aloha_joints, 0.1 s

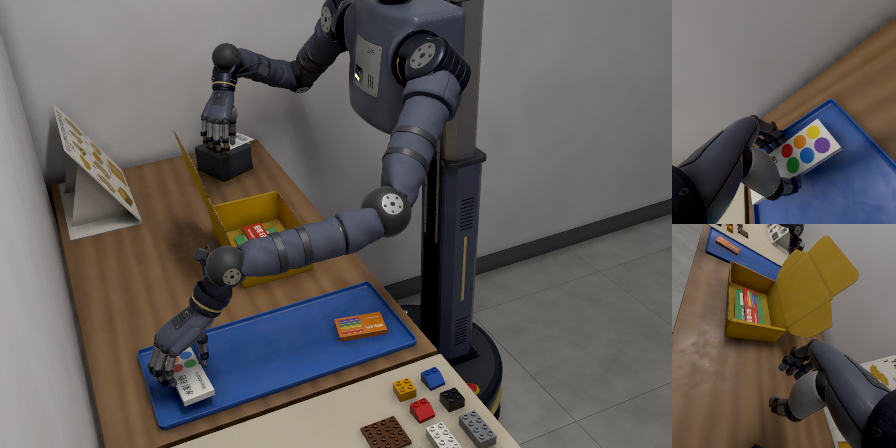R joints 7 48 -3 128 70 -84 -19, 406 -238 953, -1 0 -100, 58 81 -1, 40, tips 15 19 124, 21 74 126, 4 74 126, -12 75 121, -27 77 109. L joints 47 35 -34 54 45 -52 4, 699 402 838, 0 1 -100, -100 -3 0, 51, tips 15 -13 125, 21 -78 125, 4 -78 125, -12 -78 121, -27 -75 109. Torso joints 727. Base. Camera 808 1440 1733, -32 -79 -52, -91 41 -5
[0.823, 0.614, -0.593, 0.935, 0.779, -0.911, 0.068, 0.53, 0.015, -0.013, 0.125, 0.021, -0.078, 0.125, 0.004, -0.078, 0.125, -0.012, -0.078, 0.121, -0.027, -0.075, 0.109, 0.120, 0.838, -0.044, 2.236, 1.228, -1.464, -0.323, 0.42, 0.015, 0.019, 0.124, 0.021, 0.074, 0.126, 0.004, 0.074, 0.126, -0.012, 0.075, 0.121, -0.027, 0.077, 0.109, 0.727, 0.000, 0.000, 0.000]

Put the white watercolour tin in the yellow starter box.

[0.692, 0.740, -0.575, 1.233, 0.770, -0.988, 0.211, 0.37, 0.016, -0.035, 0.121, 0.021, -0.064, 0.123, 0.004, -0.072, 0.124, -0.012, -0.075, 0.121, -0.027, -0.075, 0.109, 0.119, 0.839, -0.043, 2.239, 1.228, -1.464, -0.321, 0.42, 0.015, 0.019, 0.124, 0.021, 0.074, 0.126, 0.005, 0.075, 0.126, -0.012, 0.075, 0.121, -0.027, 0.077, 0.109, 0.727, 0.000, 0.000, 0.000]
